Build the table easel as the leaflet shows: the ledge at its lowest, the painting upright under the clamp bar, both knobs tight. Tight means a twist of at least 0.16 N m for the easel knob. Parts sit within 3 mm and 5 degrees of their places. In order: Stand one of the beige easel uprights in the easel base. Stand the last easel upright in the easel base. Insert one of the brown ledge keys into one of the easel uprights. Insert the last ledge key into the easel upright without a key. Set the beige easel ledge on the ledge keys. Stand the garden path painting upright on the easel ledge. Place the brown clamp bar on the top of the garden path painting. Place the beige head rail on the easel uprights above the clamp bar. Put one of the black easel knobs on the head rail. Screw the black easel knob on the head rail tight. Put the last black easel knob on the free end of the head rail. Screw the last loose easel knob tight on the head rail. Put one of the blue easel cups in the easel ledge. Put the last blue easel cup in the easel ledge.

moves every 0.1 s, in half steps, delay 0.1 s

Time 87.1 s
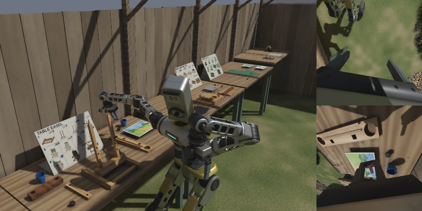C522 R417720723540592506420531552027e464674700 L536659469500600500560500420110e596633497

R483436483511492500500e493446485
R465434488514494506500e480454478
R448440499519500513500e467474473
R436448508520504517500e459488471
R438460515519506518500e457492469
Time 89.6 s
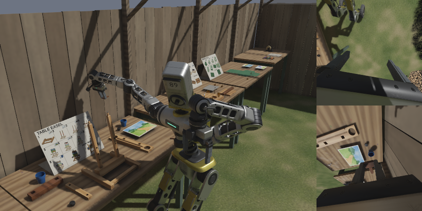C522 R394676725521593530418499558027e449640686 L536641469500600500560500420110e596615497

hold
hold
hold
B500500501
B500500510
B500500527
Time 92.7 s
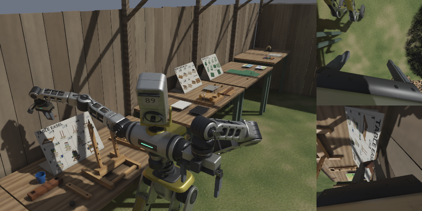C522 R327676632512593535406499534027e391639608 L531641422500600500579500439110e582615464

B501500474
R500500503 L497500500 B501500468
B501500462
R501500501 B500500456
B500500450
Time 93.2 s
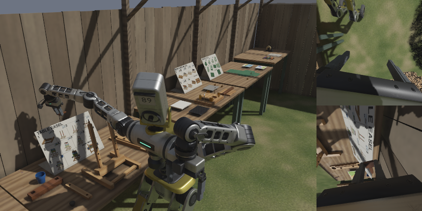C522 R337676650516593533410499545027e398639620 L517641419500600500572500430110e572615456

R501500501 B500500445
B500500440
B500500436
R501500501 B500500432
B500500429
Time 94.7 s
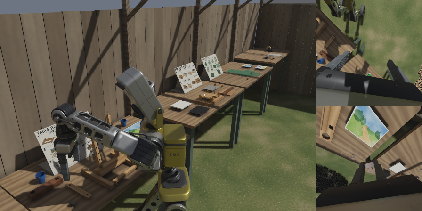C522 R470676739535593510473499596027e487640673 L418641450501600500497500400110e482614434

B500500423
B500500426
B500500430
R499500499 L501500499 B500500434
B500500438
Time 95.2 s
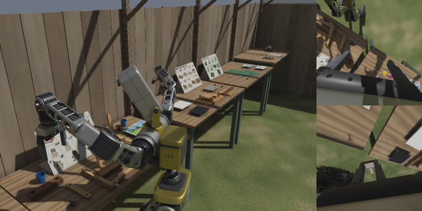C522 R527676740536593500502499600027e525640672 L393641479501600500468500405110e450614445

B500500442
B500500447
R499500501 B500500452
B500500458
B500500464
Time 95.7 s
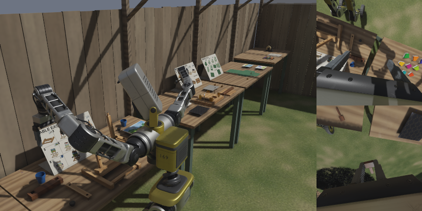C522 R568676730535593492524500597027e552640664 L381641504500600500448500415110e430614459

L501500499 B500500470
B500500476
R497500500 B500500483
R496500501 L500500497 B500500490
hold
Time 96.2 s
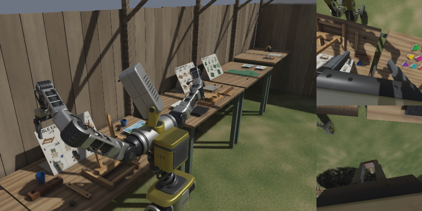C522 R587676722534593488534499594027e564639658 L378641517500600500439500421110e421615467

hold
hold
hold
R487504502500494503500
R469508503500486506500
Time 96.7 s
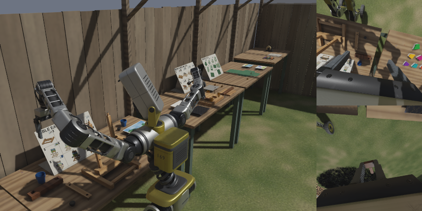C522 R588676721535593488535499594027e564639658 L378641518500600500438500421110e420615467

R441514503499476510500
R412522504499466516500e517502489
R391524497497458520500e514490486
R381524487496454521500e513494487
R381526476495454523500e517508491
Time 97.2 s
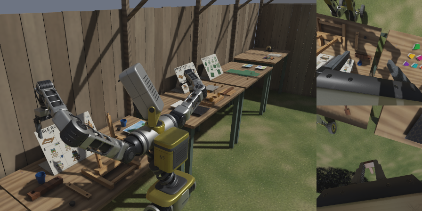C522 R569681722526596495508503600027e568639655 L378641518500600500438500421110e420615467

R384528464495456523500e517518494
R389526450495456523500e518518490
R393522437493458521500e518514490
R397518427493460521500
R400520422492460520500
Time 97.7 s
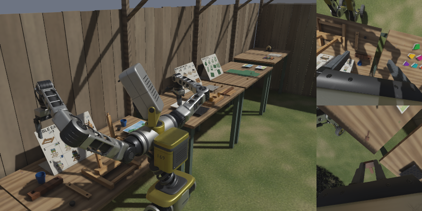C522 R538687710508600498465505594027e573643653 L378641518500600500438500421110e420615467

R407522415490460518500
R413522409490462518500
R418518403492464520500
R424516400492462520500
R430512397492462517500
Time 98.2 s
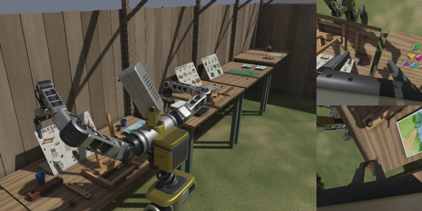C522 R512693686493599491433502574027e576645651 L378641518500600500438500421110e420614467

R431510396492462517500
R433506395493462518500
R433504395493462518500
R427506397493462518500
R423508399495462517500
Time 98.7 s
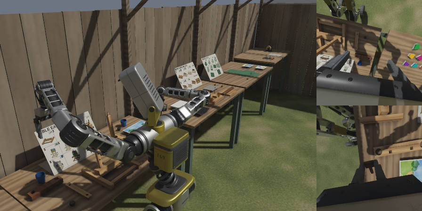C522 R493695658482597481411492545027e573651655 L378641518500600500438500421110e420614467

R418506403496460516500e389628559
R416500406500458514500e362602549
R416500406504454510500e345574535
R418506406506454508500e345544518
R417510407507454507500e353508507
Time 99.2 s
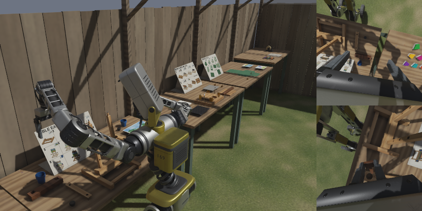C522 R471697631479594472402481507027e541680669 L378641518500600500438500421110e420615467

R416514412510454504500e359484499
R420522416514458503500e361482482
R423530419517460503500e370478470
R426540422518460501500e378480456
R429548421521460501500
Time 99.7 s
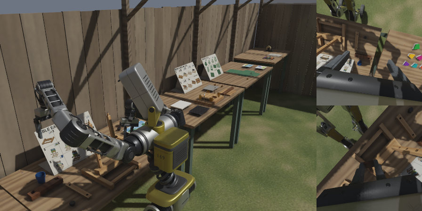C522 R449702606488597477409480463027e501678666 L378641518500600500438500421110e420615467

R433556423524462504500
R436560426526462505500
R443558435526464505500
R449554447526466505500
R452546467520474505500
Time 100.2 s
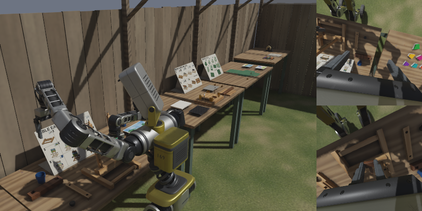C522 R431717586491600498430493429027e472677647 L378641518500600500438500421110e420615467

R457534486514482506500
R469520503507490504500
R480510512
R490504507
R497502503
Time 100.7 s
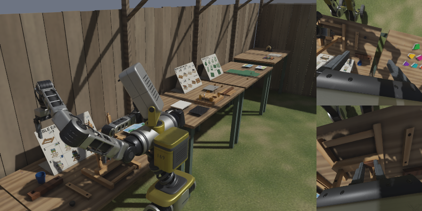C522 R421724583487599509441500419027e466676639 L378641518500600500438500421110e420615467

hold
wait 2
R499500501
R497502503499502499500
R496502504
R493500504500502500500
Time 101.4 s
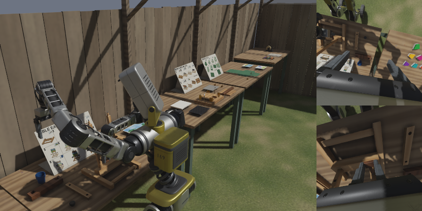C522 R420725583487599508441499419027e466677639 L378641518500600500438500421110e420615467

R493500504
R493502504
R492502506
R492502506
R492500506
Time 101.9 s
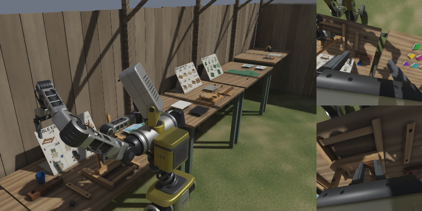C522 R418725585488599509440499420027e466677639 L378641518500600500438500421110e420615467

R493500507
R492502509
R500500500500500500500
hold
hold
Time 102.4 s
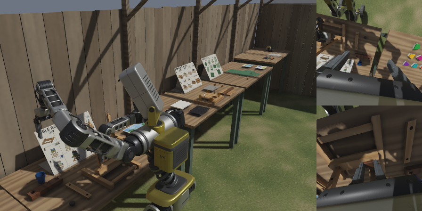C522 R417726586488599508440499420027e466677639 L378641518500600500438500421110e420615467

hold
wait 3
R497500503
R494500506
R493502507
R490502507
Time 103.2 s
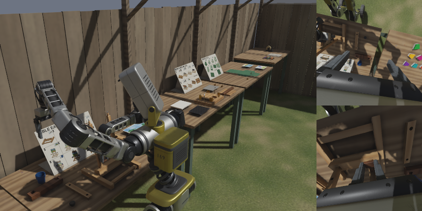C522 R416726586488599508440499420027e466677639 L378641518500600500438500421110e420615467

R490502507
R492502506
R493502507
R493502507
R493502507
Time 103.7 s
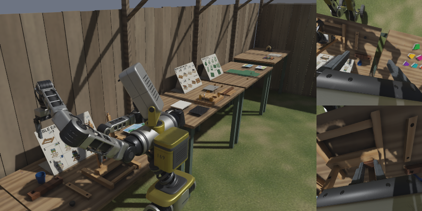C522 R414726588488599508440499420027e466677639 L378641518500600500438500421110e420615467

R492502506
R492502506
R490502507
R490500507
R492500506
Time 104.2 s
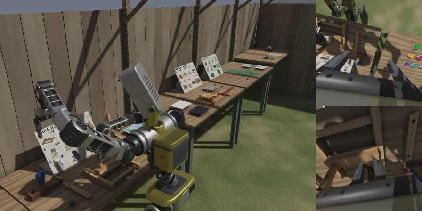C522 R412727590488599508440499420027e466677639 L378641518500600500438500421110e420615467

R493500504
hold
R500500500
hold
hold
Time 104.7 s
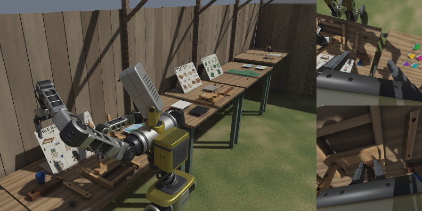C522 R411727590488599508440499420027e466677639 L378641518500600500438500421110e420615467

hold
hold
hold
R500498500500500500518
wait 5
R503486497500500500505
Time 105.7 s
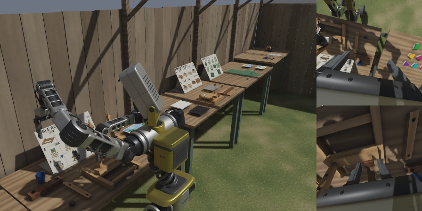C522 R411727590488599508440499420045e466677639 L378641518500600500438500421110e420615467

R507470499
R528456517494496497500
R553454538489490492500
R574476556481484487500
R590502563477480486500
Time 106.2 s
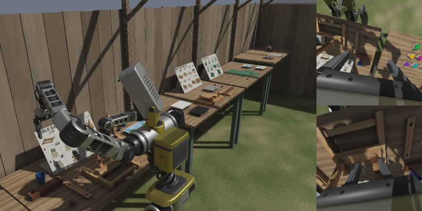C522 R417718594490599504443497418050e470674645 L378641518500600500438500421110e420615467

R598512563477480486500
R604514557476480488500
R605512553474478489500e617514558
R604512551474478492500
R604514554470478496500
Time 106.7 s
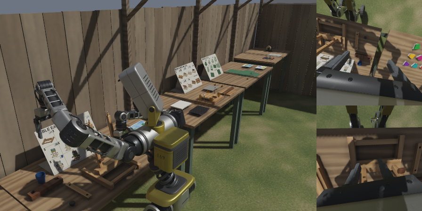C522 R444720610502598480459483410050e498680664 L378641518500600500438500421110e420615467

R602518561469478500500
R595518568469480506500
R588516573470482513500
R580516578475486523500
R573514586480490528500
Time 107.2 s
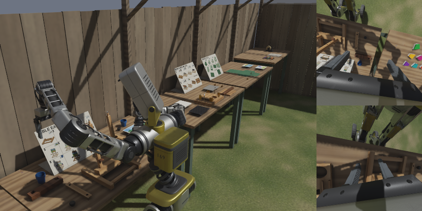C522 R471724628504589454478456413050e539679669 L378641518500600500438500421110e420615467

R567512591490496530500
R562514594499500533500
R560516596507504532500
R560518598514508531500
R563516598519510527500
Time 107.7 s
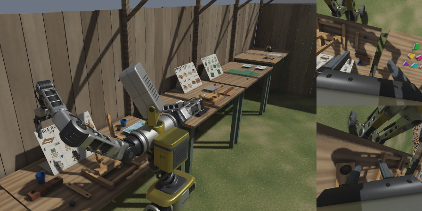C522 R490728653480583448495446416050e568664660 L378641518500600500438500421110e420615467

R566514598523512522500e539458466
R569516598527512518500
R574518595530512515500
R583520590530512510500
R588518584530512507500
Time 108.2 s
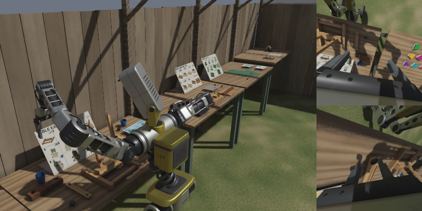C522 R509733680457586471495466406050e578652651 L378641518500600500438500421110e420615467

R594516578530512504500
R597516573530512501500
R594526561530510498500
R582536547524508496500
R544538526514504497500
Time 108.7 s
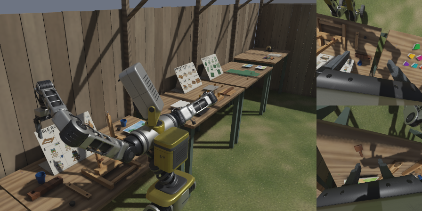C522 R535738701453588501485493401050e583649645 L378641518500600500438500421110e420615467

R507534510
R494520503
R497506500
hold
hold
hold
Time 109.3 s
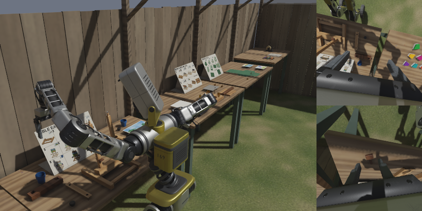C522 R540745705454589507483499401050e582652646 L378641518500600500438500421110e420615467

R497506500
R493514501
R486524503
R482532502
R479536502500502497500
R480534503
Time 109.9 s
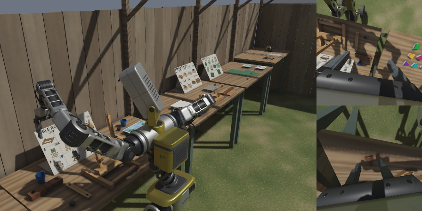C522 R537750705454589507483499401050e580655649 L378641518500600500438500421110e420615467

R486526503
R493514501
R497506500
hold
hold
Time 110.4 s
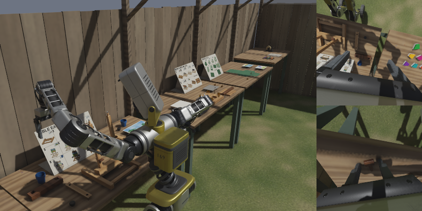C522 R534756706455589507482499402050e577658652 L378641518500600500438500421110e420615467

hold
R500500500500500500460
R500500500500500500460
R500500500500500500460
R500500500500498500490
R500500500500498500490
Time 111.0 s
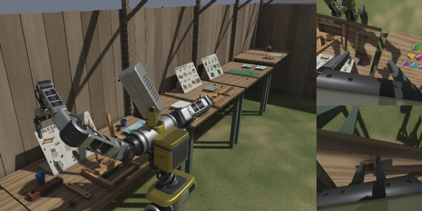C522 R534756706455589507482499402027e577658652 L378641518500600500438500421110e420615467

R500500500500500500490
hold
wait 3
R501488499
R497474494499500501500
R480464483492500503500
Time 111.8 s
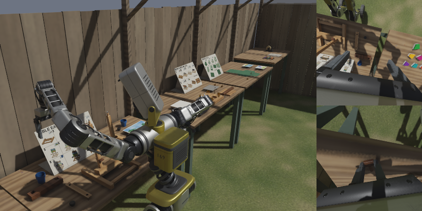C522 R534755706455589507483499401027e578657652 L378641518500600500438500421110e420615467

R459462468484498504500
R436472448476496504500
R422482434469496503500
R416486426466494497500
R419484420466494495500
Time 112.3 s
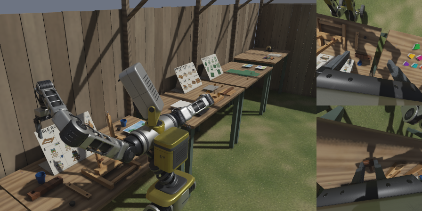C522 R521747695453588491485482403027e578655651 L378641518500600500438500421110e420615467

R421482417469494489500
R424482417472494483500
R429482419476496479500
R429482421479498476500
R427480423487502473500
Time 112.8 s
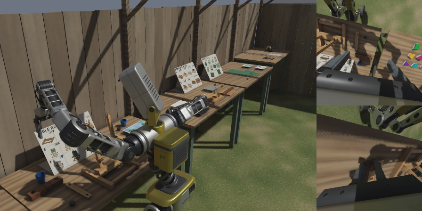C522 R499742672465587464485457411027e572660657 L378641518500600500438500421110e420615467

R427478423494504472500
R430474426503508475500
R430472429510512476500
R429468433515516479500e425530530
R429468436520518483500
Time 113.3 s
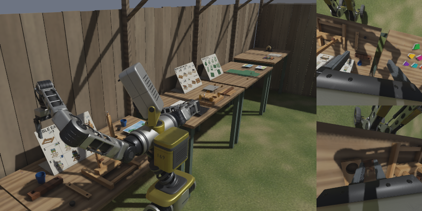C522 R480736651486592463470460413027e558671665 L378641518500600500438500421110e420615467

R431470430525520488500
R436476423528520491500
R441480420530518498500
R443484419531518503500
R443482416528518508500
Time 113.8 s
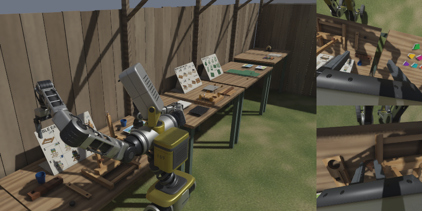C522 R461728631491599489452486413027e529678671 L378641518500600500438500421110e420615467

R444480417527514512500
R446486438521512515500
R447492462513510515500e425498471
R462498490
R477504509500502503500
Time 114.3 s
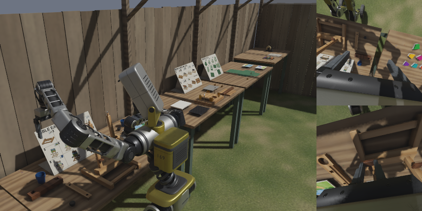C522 R445724613480597514441500419027e497681663 L378641518500600500438500421110e420615467

R490504510
hold
hold
hold
R497502500
R493502501
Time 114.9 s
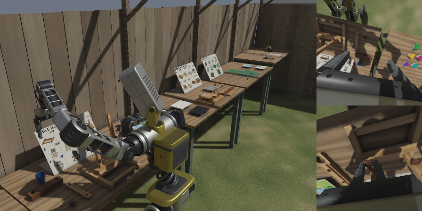C522 R442724614479597514441499419027e496681663 L378641518500600500438500421110e420615467

R492502503
R493502504
R494502503
R494502503500502500500
R492502506
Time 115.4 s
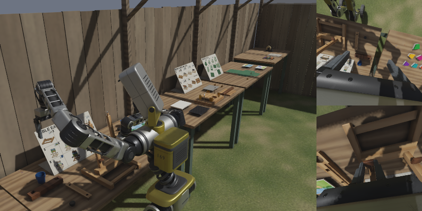C522 R441725615479597514441499419027e496681663 L378641518500600500438500421110e420615467

R492502509
R493500507
R493502504
R492502506
R492502506
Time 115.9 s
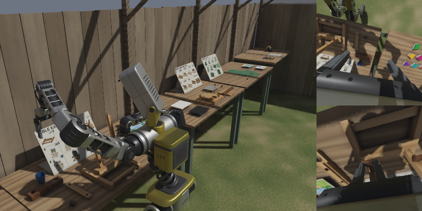C522 R438725616479597514440499420027e496681663 L378641518500600500438500421110e420615467

R492502506
R492502506
R492502506
R490502507
R490502507
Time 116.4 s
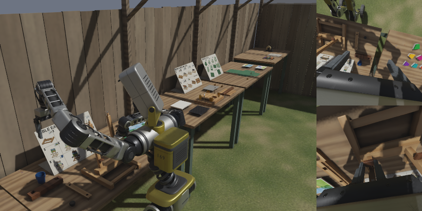C522 R436726618480597514440499420027e495681663 L378641518500600500438500421110e420615467

R492502506
R492502506
R493502507
R493502507
R490502507
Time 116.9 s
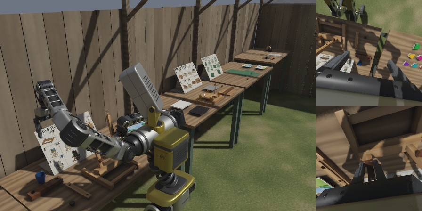C522 R434727620480597514440499420027e495681663 L378641518500600500438500421110e420615467

R490502507
R493502507
R500500500
hold
hold
